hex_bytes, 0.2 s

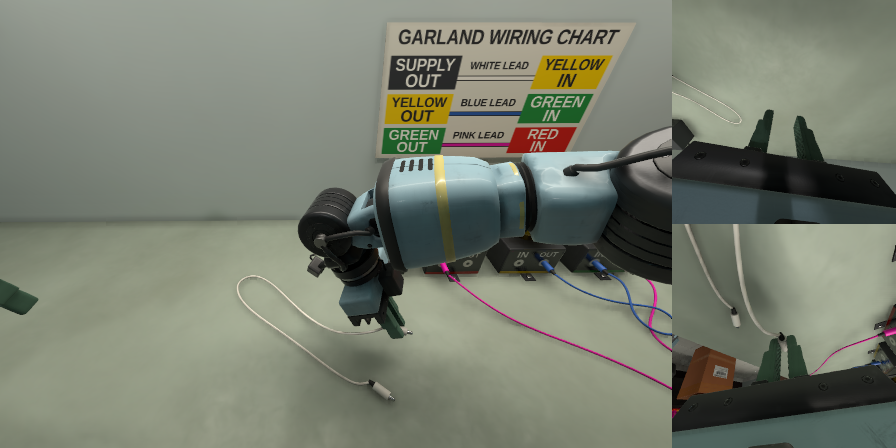R 95 378 258, 48 86 -14, 28 0 96, 11. L -379 249 203, 4 96 26, -99 0 17, 30. Base. Camera 1271, 0 58 82, 100 0 0

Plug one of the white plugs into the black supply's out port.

8178A08046727FF54DFFF800800800800800800BA9800800800
